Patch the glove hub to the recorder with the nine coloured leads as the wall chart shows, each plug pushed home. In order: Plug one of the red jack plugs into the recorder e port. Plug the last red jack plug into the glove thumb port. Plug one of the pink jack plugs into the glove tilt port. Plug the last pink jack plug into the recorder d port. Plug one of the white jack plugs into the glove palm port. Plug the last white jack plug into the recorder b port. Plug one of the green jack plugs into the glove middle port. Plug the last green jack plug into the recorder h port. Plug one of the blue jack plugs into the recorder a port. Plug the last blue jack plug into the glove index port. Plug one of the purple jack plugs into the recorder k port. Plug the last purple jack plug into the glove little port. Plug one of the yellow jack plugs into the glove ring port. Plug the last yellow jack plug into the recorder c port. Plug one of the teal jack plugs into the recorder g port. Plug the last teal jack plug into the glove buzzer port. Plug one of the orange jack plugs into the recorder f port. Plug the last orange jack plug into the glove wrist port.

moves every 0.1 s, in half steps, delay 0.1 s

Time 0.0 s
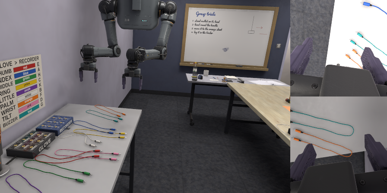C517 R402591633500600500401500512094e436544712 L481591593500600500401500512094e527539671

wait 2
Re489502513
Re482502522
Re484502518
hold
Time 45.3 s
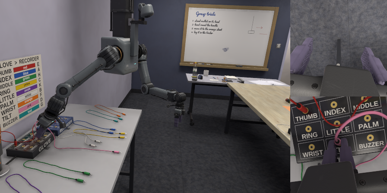C517 R364640516450587505511500599010e451536548 L571674653500600500459500409094e510622720

hold
hold
R503502499501500503500
R500502500500500506500
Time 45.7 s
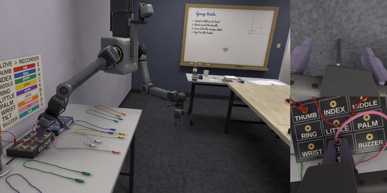C517 R364640516450586506512500599010e451535548 L571674653500600500459500409094e510622720

R500502500499498508500
R500504500502498507500
R500508500
R498510499
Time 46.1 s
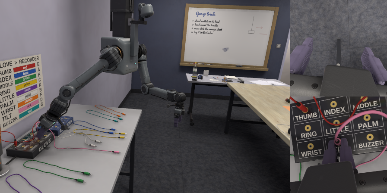C517 R365641516446584506511500599010e454537548 L571674653500600500459500409094e510622720

R498512499
R500518500
R506524502e488504498
R511528504
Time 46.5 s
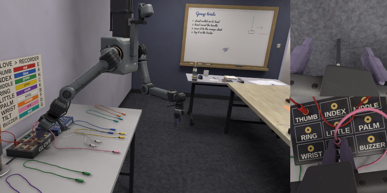C517 R363642516444583507511499599010e453539548 L570674653500600500459500409094e510622720

R517532506499500491500
R521536507
R521536507499498489500
hold
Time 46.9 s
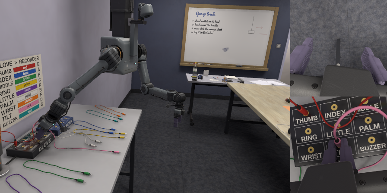C517 R363642516443582507512500599010e453539548 L570674652500600500459500409094e510622720

hold
hold
R512516502500500494500
R504500501500500500500
R502494501499500508500
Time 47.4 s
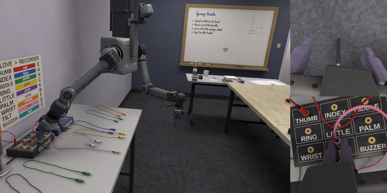C517 R363642516443582507511500599010e454539548 L570674653500600500459500409094e510622720

R498492499501500517500
R499492497503500522500
R500494500503500522500
R504496501501500522500
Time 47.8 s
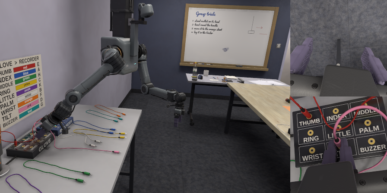C517 R363641516434575507511500599010e459542549 L571674653500600500459500409094e510622720

R502496501502500520500
R500496500502500513500
hold
hold
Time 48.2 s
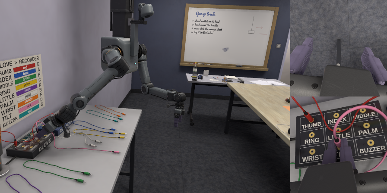C517 R364640516425565508511500599010e464548551 L571674653500600500459500409094e510622720

R498504499
R498508499
R500508500
R500508500
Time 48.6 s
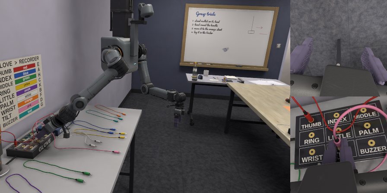C517 R363641516425565508511500599010e464549551 L571674653500600500459500409094e510622720

R500506500
R499504502
R499506502
R500508500
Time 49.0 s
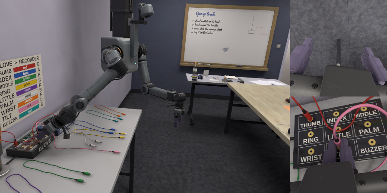C517 R363642516425565508511500599010e464550551 L571674653500600500459500409094e510622720

hold
hold
hold
R500506500
R500508500
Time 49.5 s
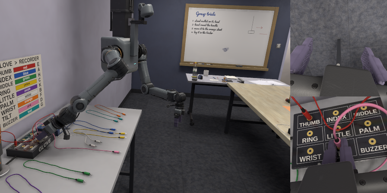C517 R363643516425565508511500599010e464550551 L571674653500600500459500409094e510622720

R500508500
R500510500501500498510
R500510500501500498509
hold
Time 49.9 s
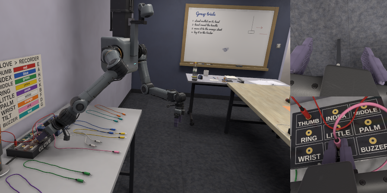C517 R363644516425565509512500599010e463551551 L571674653500600500459500409094e510622720

hold
hold
hold
R500498500499500497500
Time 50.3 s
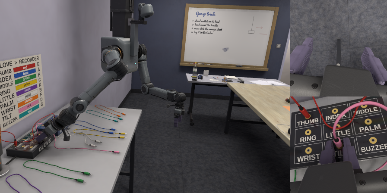C517 R363645516425565509511500599019e463551550 L571674653500600500459500409094e510622720

R502496501498500487500
R503494499498500474500
R503492499496500469500e458440488
R502494501496500469500
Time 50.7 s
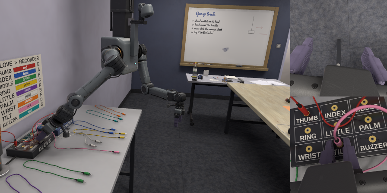C517 R364644516432573508511500599019e460546549 L571674653500600500459500409094e510622720

R502498501498500480500
hold
R502500501
R500500500500500500481
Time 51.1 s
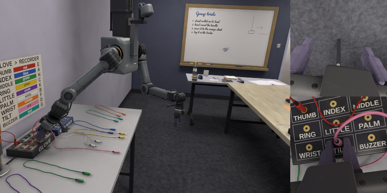C517 R364643516443582507511500599019e454539548 L571674653500600500459500409094e510621720

hold
hold
hold
hold
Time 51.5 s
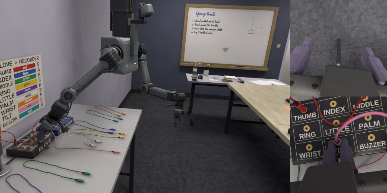C517 R364643516443582507511500599010e453539548 L571674653500600500459500409094e510621720

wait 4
R500504500
R504508501
R508514503501500498500
R509518503502498494500
R511522506
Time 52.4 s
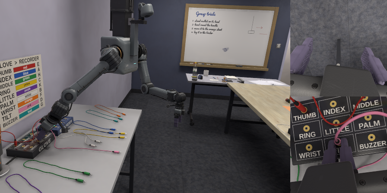C517 R364643516443582507512500599010e454539548 L570674653500600500459500409094e510621720

hold
R511516506
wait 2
R507508504
R504504501501500498513
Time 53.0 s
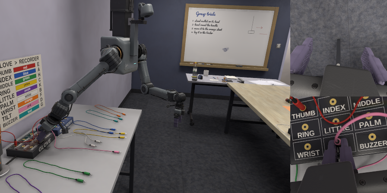C517 R365645516443582506511500599010e454540548 L570674653500600500459500409094e510621720

hold
hold
hold
R504504501
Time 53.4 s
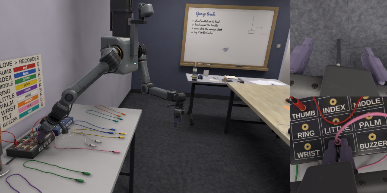C517 R365645516443582506510500599010e454540548 L571674653500600500459500409094e510621720

hold
R498498499
R501484498
R503468499
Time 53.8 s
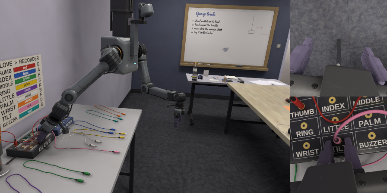C517 R365645516444582507510499599023e453540548 L571674653500600500459500409094e510621720

R513448498
R524430497
R537424496499500489500
R547426497497500478500e507420517
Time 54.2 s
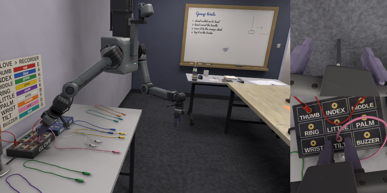C517 R368634516444582506510499599023e459533549 L571674653500600500459500409094e510621720

R560436497497502470500e494414519
R573446497497502465503e487418521
R586458495496502463500
R594472496496502461505
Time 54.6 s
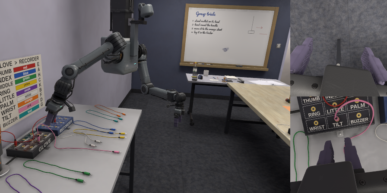C517 R379621515459591505511500599023e459515554 L570674653500600500459500409094e510622720

R598486497498502461500
R601496496496500461500
R601506494496500461500
R601514494496502461504e460474508
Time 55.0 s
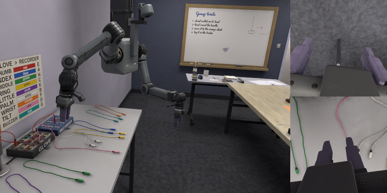C517 R402615514491600501512500599028e455504558 L571674653500600500459500409094e510622720

R599520495496502461500e455484502
R598526497496502461500e455496496
R594530496494500462500e454506491
R594534496494500462500
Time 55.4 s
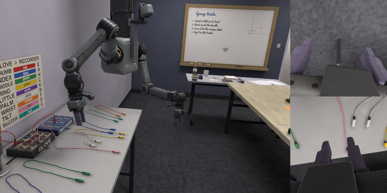C517 R424619513520598498513499599032e447500558 L571674653500600500459500409094e510622720

R590538496496502461500
R588540496496502461500
R584544494494500462500
R582548496494500462500
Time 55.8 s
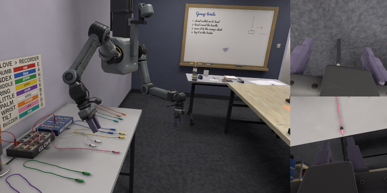C517 R445627512547588494513499599032e436506555 L571674653500600500459500409094e510622720

R577552498494502462500
R570554498494502462500
R554552497495502465500
R537548497494502468500
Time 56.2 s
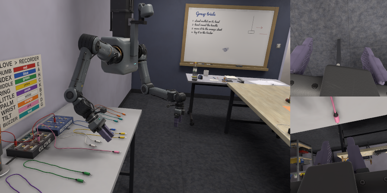C517 R460637511568573491514500599032e423523550 L571674653500600500459500409094e510622720

R520536498496502480500
R508524501499500491500
R503512499499500496500
hold
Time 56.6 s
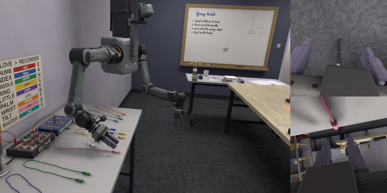C517 R468646511581558489514500599032e412538550 L571674653500600500459500409094e510622720

hold
hold
R500508500499500502494
R500518500
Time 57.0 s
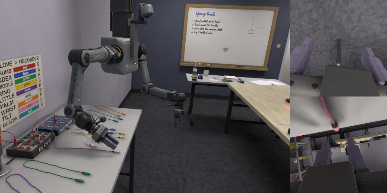C517 R468647510581557488515500599032e412539551 L571674653500600500459500409094e510622720

R499526502500500500500
R499528502
R500522500
R501514498
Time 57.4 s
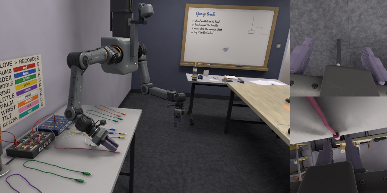C517 R468652511581557488515500599026e409544552 L571674653500600500459500409094e510622720

R501506498
hold
hold
R500500500500500500474
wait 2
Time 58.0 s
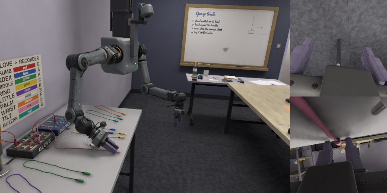C517 R468654510581557488515500599026e408546552 L571674653500600500459500409094e510622720

hold
hold
hold
hold
